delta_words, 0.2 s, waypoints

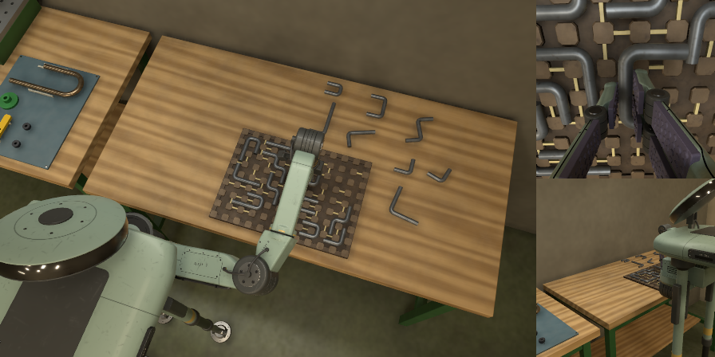R 72 1273 537, 0 100 0, 33 0 94, 13. Base. Camera 1332, -3 92 39, 100 3 0

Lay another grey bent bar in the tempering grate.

R right 4 down 6 near 4 ccw 1 close 13 B500500500
